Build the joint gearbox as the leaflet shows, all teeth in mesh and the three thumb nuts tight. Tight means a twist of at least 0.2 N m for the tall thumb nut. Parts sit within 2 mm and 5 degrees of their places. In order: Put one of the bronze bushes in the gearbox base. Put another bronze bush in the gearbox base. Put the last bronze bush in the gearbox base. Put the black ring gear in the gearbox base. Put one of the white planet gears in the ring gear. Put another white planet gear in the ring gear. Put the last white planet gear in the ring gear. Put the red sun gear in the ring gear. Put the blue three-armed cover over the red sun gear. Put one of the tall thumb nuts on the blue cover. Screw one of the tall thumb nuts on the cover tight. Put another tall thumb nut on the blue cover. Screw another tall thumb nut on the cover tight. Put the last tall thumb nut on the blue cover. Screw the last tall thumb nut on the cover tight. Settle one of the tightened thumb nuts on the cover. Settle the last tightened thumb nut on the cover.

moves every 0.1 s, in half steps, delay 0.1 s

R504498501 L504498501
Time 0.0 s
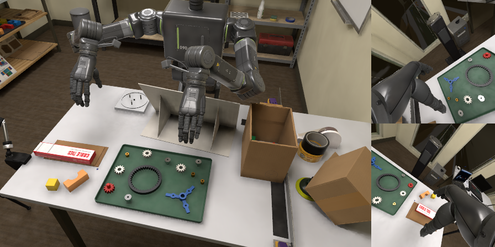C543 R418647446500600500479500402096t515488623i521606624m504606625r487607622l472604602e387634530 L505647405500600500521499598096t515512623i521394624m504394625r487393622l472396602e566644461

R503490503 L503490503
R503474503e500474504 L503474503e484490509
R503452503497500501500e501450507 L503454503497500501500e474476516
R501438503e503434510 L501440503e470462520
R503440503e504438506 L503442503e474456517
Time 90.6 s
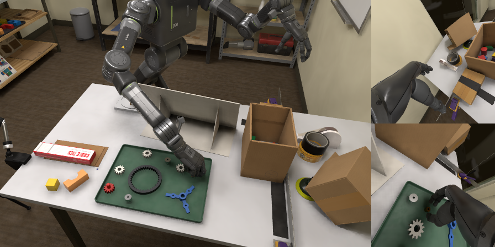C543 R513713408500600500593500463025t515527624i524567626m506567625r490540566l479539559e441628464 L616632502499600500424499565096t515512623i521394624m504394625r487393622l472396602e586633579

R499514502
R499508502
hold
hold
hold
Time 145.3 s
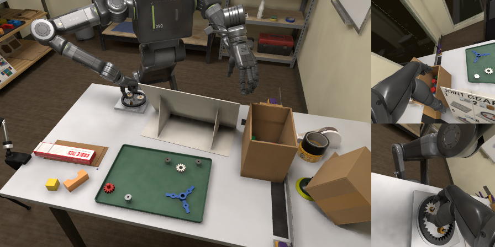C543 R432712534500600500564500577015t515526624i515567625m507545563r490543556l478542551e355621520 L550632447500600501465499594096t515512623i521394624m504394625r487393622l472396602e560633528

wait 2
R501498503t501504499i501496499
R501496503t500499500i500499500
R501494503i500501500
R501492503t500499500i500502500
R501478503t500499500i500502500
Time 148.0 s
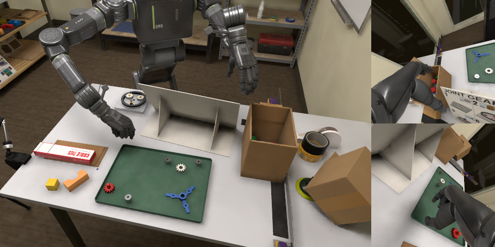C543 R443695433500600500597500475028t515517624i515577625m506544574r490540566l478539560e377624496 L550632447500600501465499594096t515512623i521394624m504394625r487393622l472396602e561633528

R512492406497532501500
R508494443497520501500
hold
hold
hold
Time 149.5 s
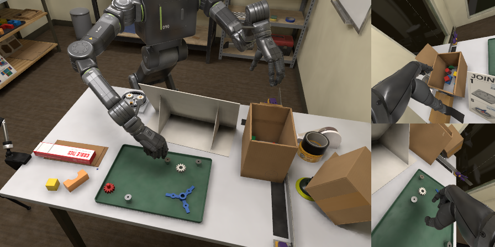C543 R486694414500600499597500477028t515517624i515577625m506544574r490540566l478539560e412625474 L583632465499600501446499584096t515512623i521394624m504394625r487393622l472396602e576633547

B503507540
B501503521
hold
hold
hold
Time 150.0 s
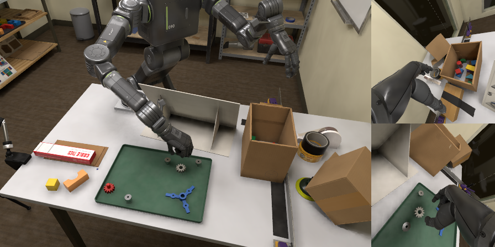C543 R500694415500600499599500485028t515517624i515577625m506544574r490540566l478539560e422625470 L593632473499600500440499580096t515512623i521394624m504394625r487393622l472396602e581633554

hold
hold
hold
hold
hold
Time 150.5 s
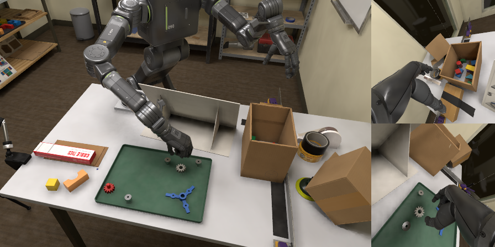C543 R500694415500600499599500485028t515517624i515577625m506544574r490540566l478539560e423625470 L594632473499600501440499580096t515512623i521394624m504394625r487393622l472396602e581633554

R503514503t500499500i500501500
R507530505
R510546506
R507546505
R503538503500500500500
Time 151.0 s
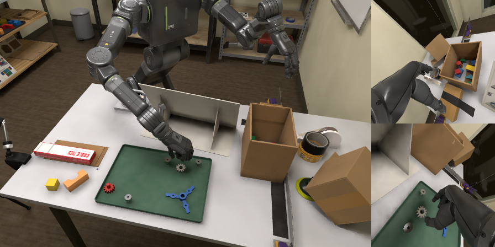C543 R501702416500600499599500485030t515516624i515578625m506544574r490540566l478539560e425629470 L593632473499600501440499580096t515512623i521394624m504394625r487393622l472396602e581633554

R500526504
R501512503
R499506502
R499500502
hold
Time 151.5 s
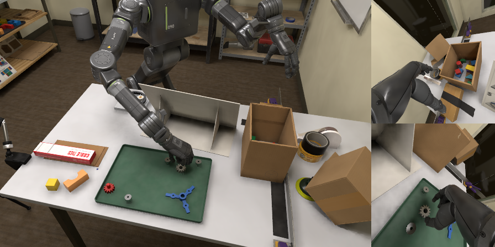C543 R501706416500600499599500485030t515516624i515578625m506544574r490540566l478539560e427632470 L593632473499600501440499580096t515512623i521394624m504394625r487393622l472396602e581633554

hold
hold
R501508503
R501520503
R501530503
R500532500
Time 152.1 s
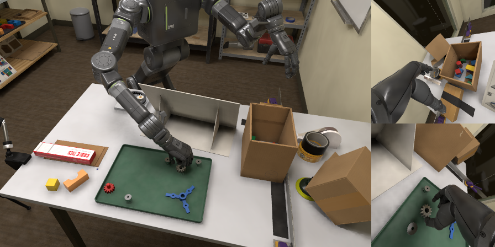C543 R501710416500600499599500485030t515516624i515578625m506544574r490540566l478539560e428634471 L593632473499600501440499580096t515512623i521394624m504394625r487393622l472396602e581633554

R499530502
R499524502
R500516504
R501508503
hold
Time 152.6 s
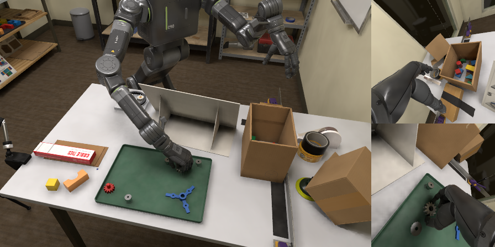C543 R501715416500600499599500485030t515516624i515578625m506544574r490540566l478539560e430637472 L593632473499600501440499580096t515512623i521394624m504394625r487393622l472396602e581633554

hold
hold
R499498504t500503500i500497500
Rt500505500i500495500
Ri500495500
Rt500504500i500495500
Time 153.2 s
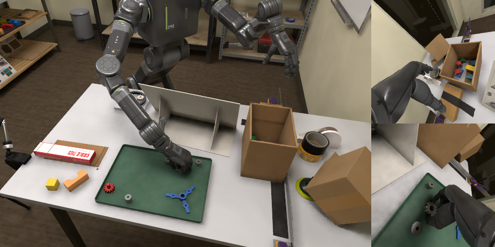C543 R501716416500600499599500485024t515520624i515573625m506544574r490540566l478539560e431637472 L593632473499600501440499580096t515512623i521394624m504394625r487393622l472396602e581633554

Rt500503500i500495500
Rt500503500i500495500
Rt500501500i500497499
Rt501506499i501494498m500500499r500500499l501500498
Rt501511498i502490498m500500497r500500497
Ri501490498l501500497
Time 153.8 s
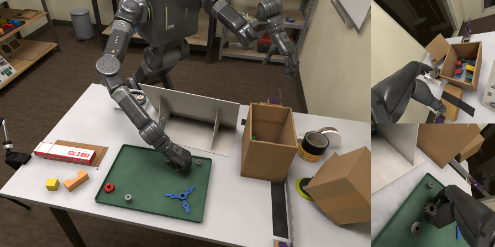C543 R501716416500600499599500485020t515521624i515569625m506544573r490540565l479539559e430637472 L593632473499600501440499580096t515512623i521394624m504394625r487393622l472396602e581633554

Rt501511498i501490498m500500497r500500497
R501486503i501490498m500500497r500500497l501500497
R501468503t500510498i501490498m500500497e491478494
R497438503m500500497r500501497l500500498
R490408503t500510498i501490498m500500497l500500498
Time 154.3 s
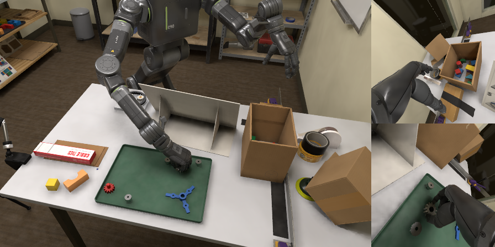C543 R501713416500600499599500485015t515525624i516566625m506544568r490540561l480539555e428634471 L593632473499600501440499580096t515512623i521394624m504394625r487393622l472396602e581633554

R463402507500498500500
R421420514500494500500m500500497r500501497l500501498
R393448519502494501500
R394466522503494499500
R422480516m500501498r500501499l500501499
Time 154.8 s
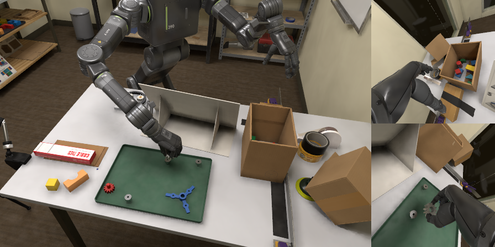C543 R486695418500600499599500487015t515525624i516566625m507544564r490542557l479540552e409625474 L593632473499600501440499580096t515512623i521394624m504394625r487393622l472396602e581633554

R461490510500496500500
R490496504
hold
hold
B500500499
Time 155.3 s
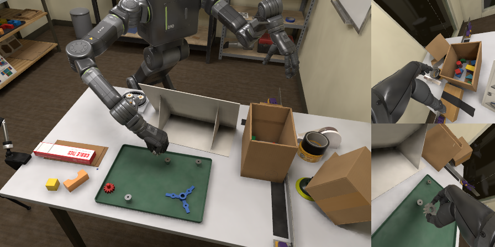C543 R479694419500600499599500490015t515525624i516566625m507545562r490542556l478541551e406624476 L594632473499600501440499580096t515512623i521394624m504394625r487393622l472396602e581633554

B496503492
B490508479
R500496506 B484514463
Re503494497 B478520449
B473525439
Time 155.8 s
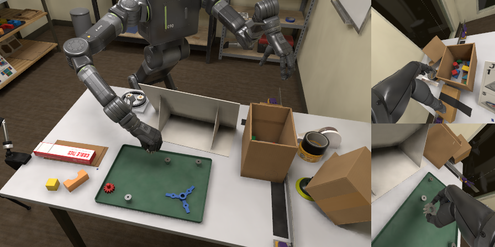C543 R467694426500600500598500482015t515525624i516566625m507545562r490542556l478541551e396623491 L585632471500600501446499584096t515512623i521394624m504394625r487393622l472396602e578633553

B469528430
B468530426
B469530426
B470529428
B472526434
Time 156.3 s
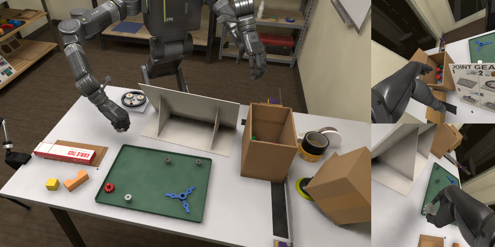C543 R431694457500600499591500458015t515525624i516566625m507545562r490542556l478541551e379623538 L557632471500600501469499595096t515512623i521394624m504394625r487393622l472396602e571633551

B475522443
B481517456
B487511471
B494505487
hold
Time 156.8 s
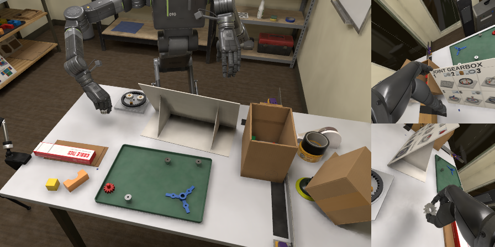C543 R413693481500600499583499444015t515525624i516566625m507545562r490542556l478541551e375623565 L539632474500600500485500599096t515512623i521394624m504394625r487393622l472396602e566633551

hold
hold
hold
hold
hold
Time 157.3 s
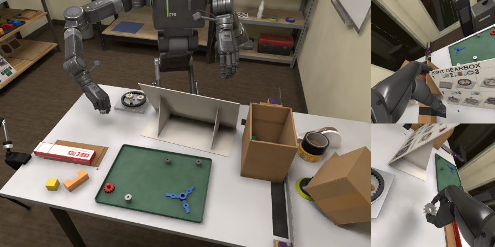C543 R412694481500600500583500444015t515525624i516566625m507545562r490542556l478541551e375623565 L539632473500600501485499599096t515512623i521394624m504394625r487393622l472396602e566633551

hold
hold
hold
hold
hold
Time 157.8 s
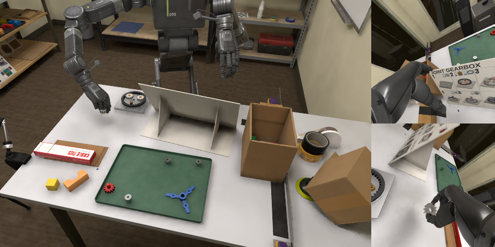C543 R413694481500600499583500444015t515525624i516566625m507545562r490542556l478541551e375623565 L539632473500600501485499599096t515512623i521394624m504394625r487393622l472396602e566633551

R510498517500496500500
R523500535500492500500
R538504561500484500500
R550506580500480500500
R564508599500476500500
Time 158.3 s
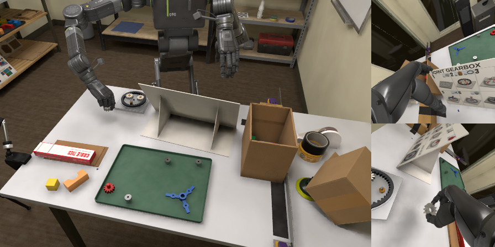C543 R418695490500600499587500451015t515525624i516566625m507545562r490542556l478541551e372622569 L539632474500600501485499599096t515512623i521394624m504394625r487393622l472396602e566633551

R571510608500474500500
R574510612500472500500
R569514607500472500500
R556522585500476500500
R539530559501484498500
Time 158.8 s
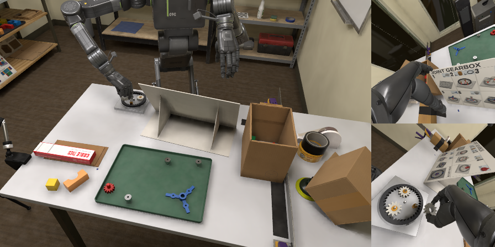C543 R434699514500600499596500471015t515525624i516566625m507545562r490542556l478541551e368621577 L539632474500600501485499599096t515512623i521394624m504394625r487393622l472396602e566633551

R520530530503492499500
R509524515e505504493
R503514503e503500493
R501506503
hold
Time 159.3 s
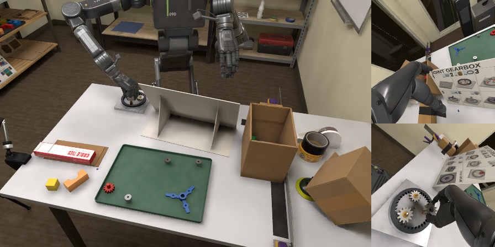C543 R437704518500600500597500474015t515525624i516566625m507545562r490542556l478541551e368622576 L539632474500600501485499599096t515512623i521394624m504394625r487393622l472396602e566633551

R501498503
hold
hold
R502502501500498500500
R502506501
R501512503
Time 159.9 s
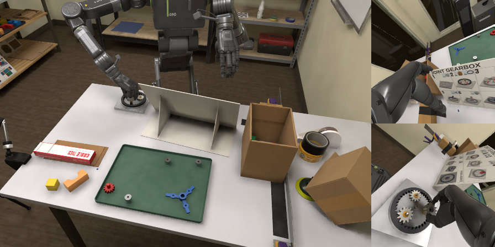C543 R437705518500600500597500475015t515525624i516566625m507545562r490542556l478541551e368623575 L539632474500600501485499599096t515512623i521394624m504394625r487393622l472396602e566633551

R499516502497500501500
R499516502
R501510503
hold
hold
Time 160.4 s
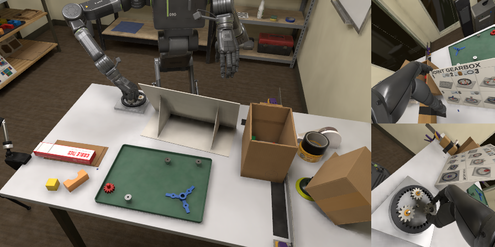C543 R437708518500600499597500475015t515525624i516566625m507545562r490542556l478541551e369624575 L539632474500600501485499599096t515512623i521394624m504394625r487393622l472396602e566633551

hold
R502498501
R502502501501502498500
R502504501501504498500
R502504501
hold
R503502503
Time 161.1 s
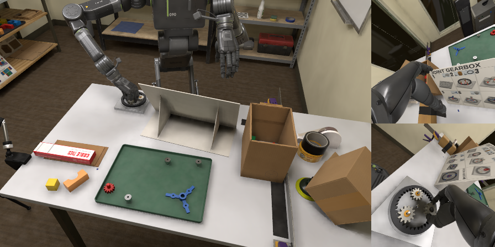C543 R437709518501600499596499473015t515525624i516565625m507545562r490542556l478541551e369624575 L539632474500600501485499599096t515512623i521394624m504394625r487393622l472396602e566633551

R503500503
R500500504
R499500504
R497500501
R500500500
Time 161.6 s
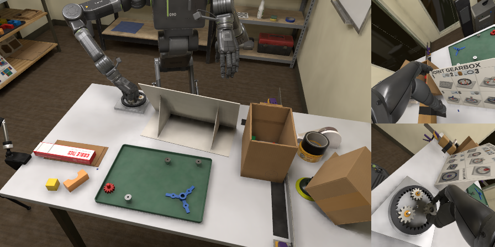C543 R437709518501600499596499473015t515525624i516566625m507545562r490542556l478541551e369624575 L539632474500600501485499599096t515512623i521394624m504394625r487393622l472396602e566633551

R502500501
hold
hold
R501500503
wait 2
R500500504
R500500504501498503500
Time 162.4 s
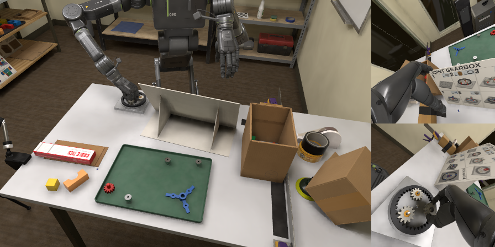C543 R437709518501600499596499473015t515525624i516566625m507545562r490542556l478541551e369624575 L539632474500600501485499599096t515512623i521394624m504394625r487393622l472396602e566633551

R500500506
R500500506
R497500507
hold
hold
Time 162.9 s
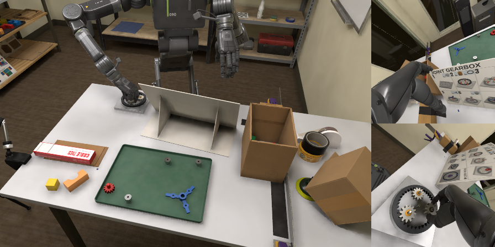C543 R436709518500600500597500474015t514526624i515566625m507545562r490542556l478541551e369624575 L539632474500600501485499599096t515512623i521394624m504394625r487393622l472396602e566633551

R501500503
R502500501
R502500501
R502500501
hold
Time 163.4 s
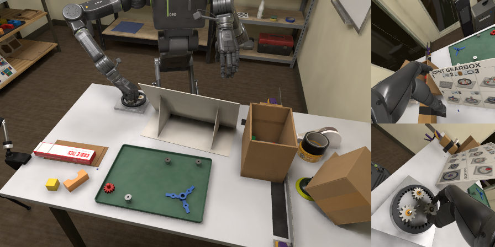C543 R436710518500600500597500474015t514526624i515566625m507545562r490542556l478541551e369625575 L539632474500600501485499599096t515512623i521394624m504394625r487393622l472396602e566633551

hold
hold
hold
R501500503
R501504503
R501506503
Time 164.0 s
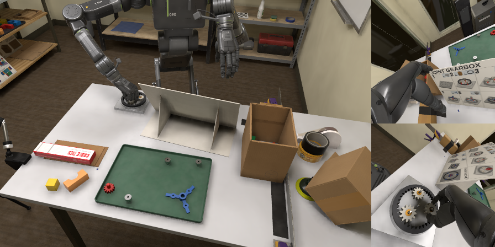C543 R436710518500600500597500474015t514526624i515566625m507545562r490542556l478541551e369625575 L539632474500600501485499599096t515512623i521394624m504394625r487393622l472396602e566633551

R503506503
R503506503
R501506503
R501504503
hold
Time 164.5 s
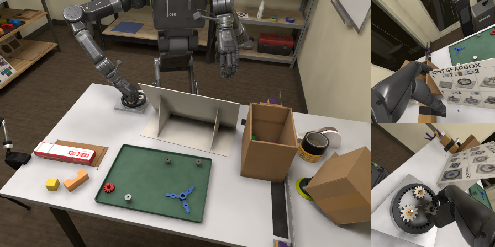C543 R436712518500600500597500474015t514526624i515566625m507545562r490542556l478541551e370626574 L539632474500600501485499599096t515512623i521394624m504394625r487393622l472396602e566633551

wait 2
R501496503t501507499i501492498l500501500
R501494503t500502500i500497500
Rt500499500i500501500l500499500
R501490503t500499500i500501500l500499500
R501476503t500498500i500502500
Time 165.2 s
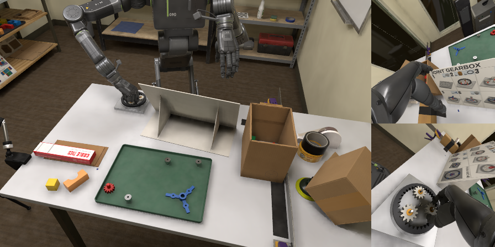C543 R436712518500600500597500474017t514524624i515568626m507545562r490543556l478541551e369625574 L539632474500600501485499599096t515512623i521394624m504394625r487393622l472396602e566633551

R500454500500504500500t500498500i500502500
R494426489500514500500t501495500i501506500m500499502r500499501l501500501
R483406472500528500500t501493500i500508500m500499506r500499504l501498503
R462418444500550500500t501495500i500506500l501499505
R444442419500568500500t501498500m500500506r500499507l500499503
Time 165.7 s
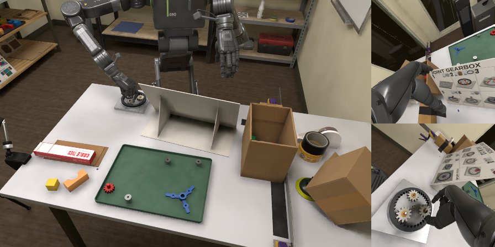C543 R434698515500600500593500463027t514518624i515576626m507544566r490541559l478539553e366619579 L539632474500600501485499599096t515512623i521394624m504394625r487393622l472396602e566633551

R435462405500578500500m500500506l500500502
R435468398500580500500m500500505r500499504l500500502
R438470402499580502500r500500502e509492478
R437468404497580501500l501500502
R436468403497582501500m500500501
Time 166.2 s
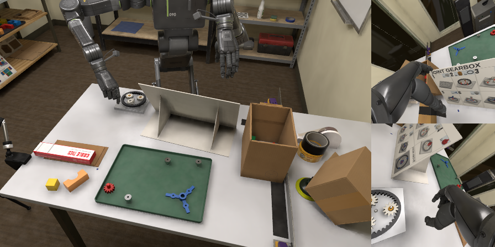C543 R419689493500600501553501415029t515517624i515577626m507544574r490540565l478539557e367617576 L539632473500600501485499599096t515512623i521394624m504394625r487393622l472396602e566633551

R436470403497582501500l500500502
R440472409499576502500
R450476422499564502500l500500501
R468482451499540502500
R487490480
